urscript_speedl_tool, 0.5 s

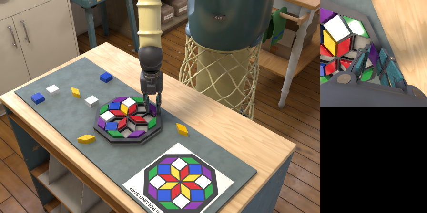R -37 929 1061, 1 100 0, 100 -1 0, 27. Base. Camera 987, -1 66 75, 100 1 0

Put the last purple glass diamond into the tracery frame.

speedl(in_tool([-0.001, 0.000, 0.007, 0.00, 0.00, 0.00]), a=5)
rq_move(162)
set_base([0.000, 0.000, 0.000])
